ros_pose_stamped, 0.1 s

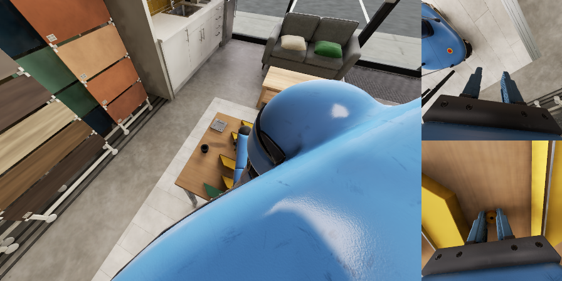R 299 -484 17, 0 0 -100, -34 94 0, 22. L 90 532 31, 0 0 -100, 38 93 0, 40. Base. Camera 83 -46 854, 41 -36 -84, -66 -75 0
right_pose: {position: {x: 0.2987, y: -0.4843, z: 0.0174}, orientation: {x: 0.172, y: -0.985, z: -0.001, w: 0.000}}
right_gripper: {position: 0.0224}
left_pose: {position: {x: 0.0903, y: 0.5319, z: 0.0308}, orientation: {x: -0.192, y: -0.981, z: -0.001, w: 0.000}}
left_gripper: {position: 0.0401}
base: {forward: 0.0000, left: 0.0000, turn_left: 0.000}

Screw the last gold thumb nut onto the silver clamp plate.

right_pose: {position: {x: 0.2988, y: -0.4843, z: 0.0247}, orientation: {x: 0.172, y: -0.985, z: -0.002, w: 0.001}}
right_gripper: {position: 0.0001}
base: {forward: 0.0001, left: 0.0001, turn_left: 0.000}
